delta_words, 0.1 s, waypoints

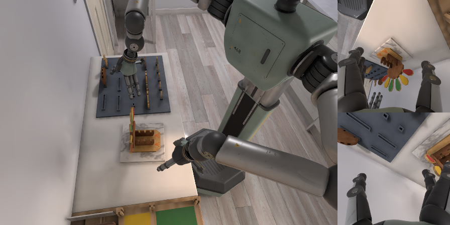R -198 714 681, -36 93 -6, 67 21 -72, 126, tips 0 -76 145, 23 103 129, 0 74 146, -23 103 129. L 49 770 338, -31 90 29, -69 0 -72, 126, tips 0 76 145, 23 -74 147, 0 -74 147, -23 -74 147. Base. Camera 954, 3 81 58, 100 -4 0

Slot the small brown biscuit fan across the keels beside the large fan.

R left 22 down 18 away 51 tipnear 5 cw 9 tipleft 4t500500500i500500500m500500500r500500500 L right 0 tipaway 0 B500500501
